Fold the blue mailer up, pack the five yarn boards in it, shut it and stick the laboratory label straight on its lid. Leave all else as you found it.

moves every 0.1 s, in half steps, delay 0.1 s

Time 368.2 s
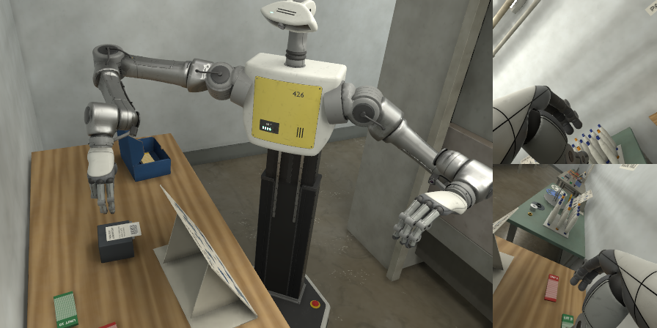C530 R415666483500600500515500401066t512510634i526591635m507592635r489543571e389603594 L595640425446576463562565543034t515474634i525424636m506424635r489424631e674662518

hold
hold
R493498499500506500500
R486500492500514500500
R478504488500520500500
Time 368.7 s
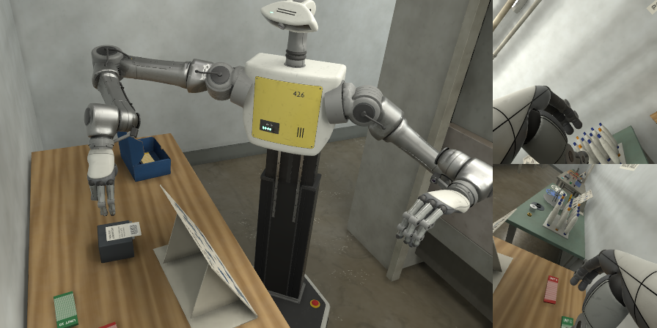C530 R415666481500600500513500401066t512510634i526591635m507592635r489543571e389603591 L596640426446576463562565544034t515474634i525424636m506424635r489424631e675662520

R473508486500524500500
R468510484499528501500
R468514484499528501500
R471520484499528501500
R471522484499528501500
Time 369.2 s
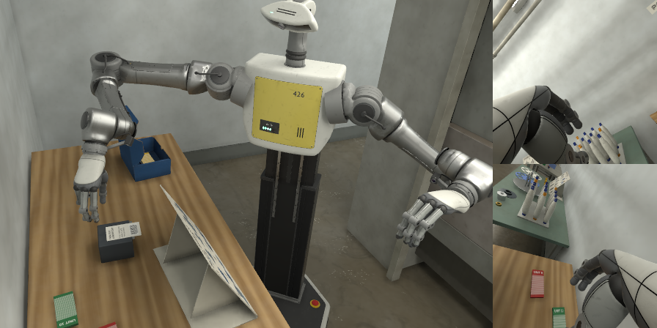C530 R407669477500600500490500400066t512510634i526591635m507592635r489543571e389608589 L596640425446576463562565544034t515474634i525424636m506424635r489424631e675662519

R474526484500528500500
R474530487500528500500
R475534488499528501500
R477536487499528501500
R475538485499526501500
